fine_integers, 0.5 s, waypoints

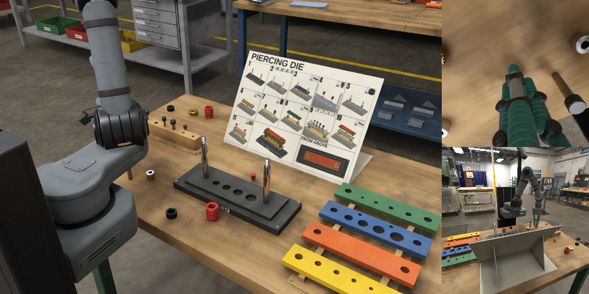R 352 187 32, 1 1 -100, 21 -98 -1, 17. Base. Camera -295 -628 686, 69 50 -53, 57 -82 -3
35223,18740,3153,-31135,-3349,-154,1681,0,0,0

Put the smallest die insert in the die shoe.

35616,16334,11567,-31080,-4118,-72,962,-1,8,0
